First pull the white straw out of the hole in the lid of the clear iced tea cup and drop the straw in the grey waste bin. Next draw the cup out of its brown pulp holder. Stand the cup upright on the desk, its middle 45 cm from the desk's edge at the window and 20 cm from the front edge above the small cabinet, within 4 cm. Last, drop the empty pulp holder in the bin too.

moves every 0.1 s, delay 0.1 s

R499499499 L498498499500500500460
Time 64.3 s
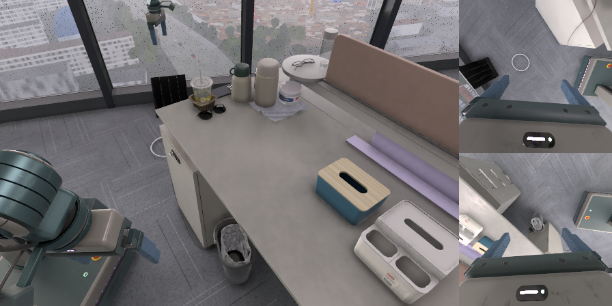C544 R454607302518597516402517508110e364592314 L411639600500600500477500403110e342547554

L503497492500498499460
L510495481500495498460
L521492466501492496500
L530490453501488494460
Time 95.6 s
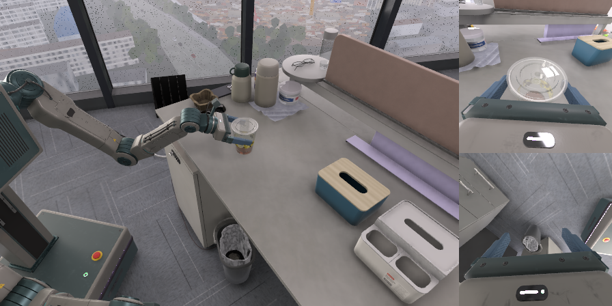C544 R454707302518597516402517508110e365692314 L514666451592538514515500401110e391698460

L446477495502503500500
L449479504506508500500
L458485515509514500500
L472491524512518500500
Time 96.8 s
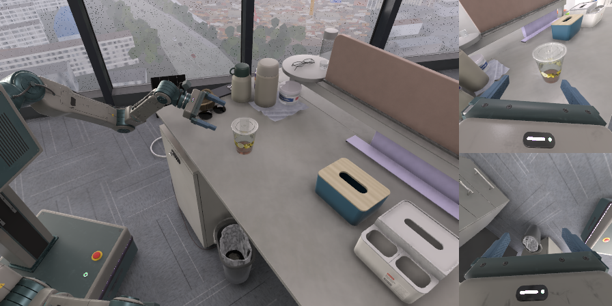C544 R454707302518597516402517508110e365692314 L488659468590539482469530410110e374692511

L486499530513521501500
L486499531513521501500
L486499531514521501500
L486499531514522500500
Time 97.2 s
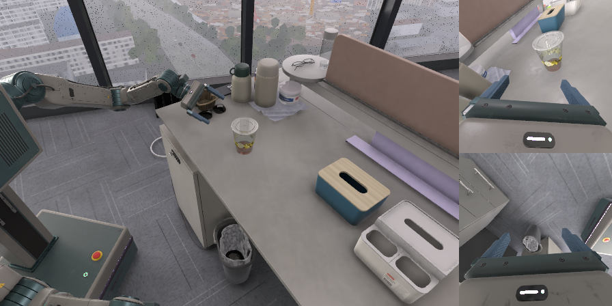C544 R454707302518597516402517508110e365692314 L484660478584543467449542425110e366677532

L485500531514522500500
L485500532513521500500
L485499532513521500500
L485499532514521500500
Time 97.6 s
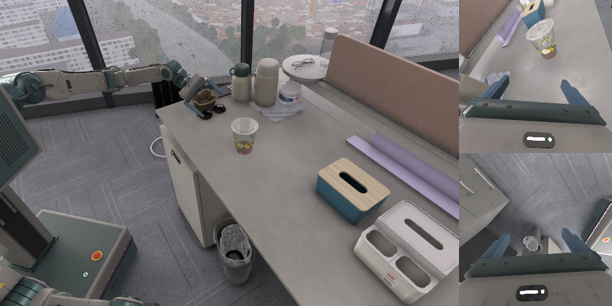C544 R454707302518597516402517508110e365692314 L480660488575549455434552446110e359660545

L485499531514521501500
L484500531514521501500
L484500532514521500500
L484500533514522500500
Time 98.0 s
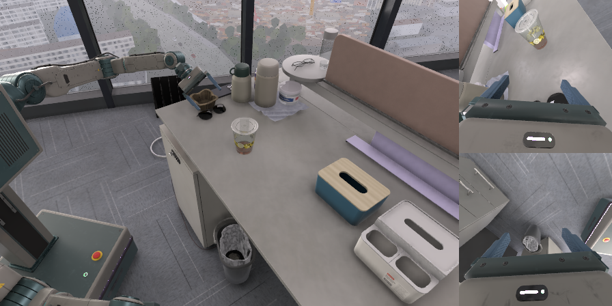C544 R454707302518597516402517508110e365692314 L477661497565555448425558468110e356648550

L484500533514522500500
L484500533514521500500
L484501533514521500500
L483501533514521501500
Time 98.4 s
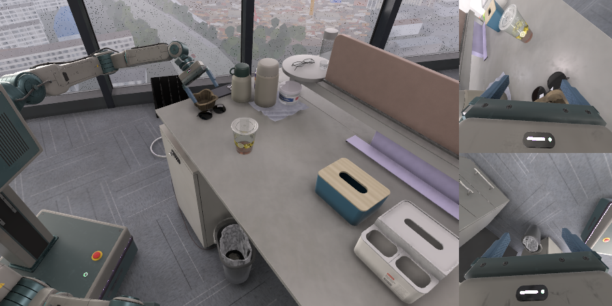C544 R454707302518597516402517508110e365692314 L472661509551565443421561499110e356644551

L483501533514521501500
L484501533514521501500
L484501534514521500500
L484501534514521501500
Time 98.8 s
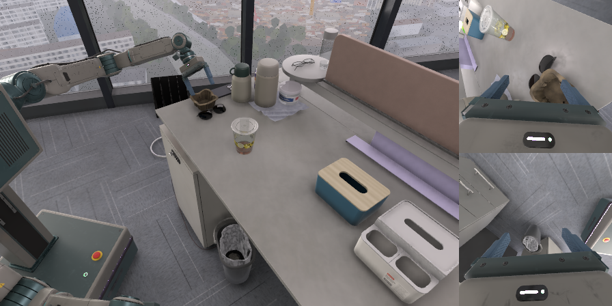C544 R454707302518597516402517508110e365692314 L468662520538574444424559526110e360646549

L484500535514521501500
L484500535514521501500
L485501535514521501500
L485501533513520501500
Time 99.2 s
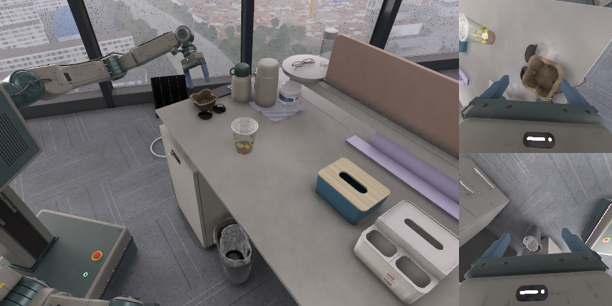C544 R454707302518597516402517508110e365692314 L463663532525582448433553551110e366648546

L486500529512518501500
L489499523510514500500
L492499516507510500500
L495499509
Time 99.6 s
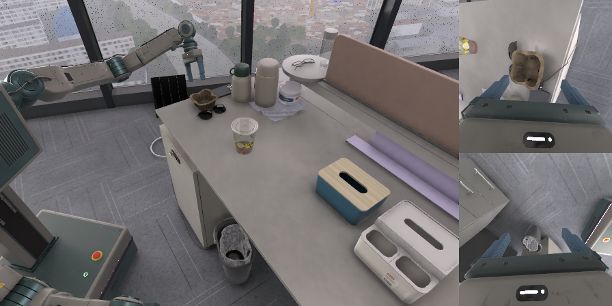C544 R454707302518597516402517508110e365692314 L459663542514588455445545571110e371648543

hold
hold
L498498500501500500500
hold
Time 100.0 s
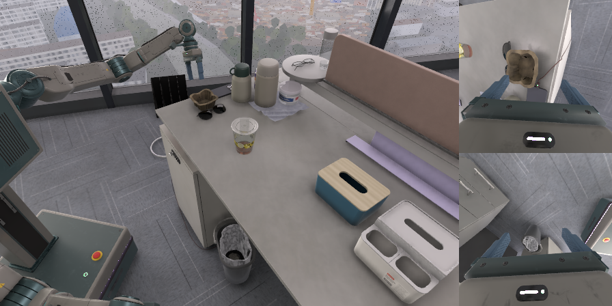C544 R454707302518597516402517508110e365692314 L459663544512590457449542575110e372648543

hold
L500507496500499500460
L501515492500499500460
L502523488500498500460
L502525487500498500460
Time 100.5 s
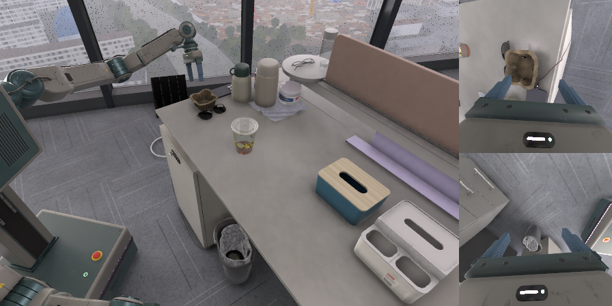C544 R454707302518597516402517508110e365692314 L459666543512590458448542574089e371649543

L502526486501498500460
L502526486500498499466
L502526486
L502525487500498499500
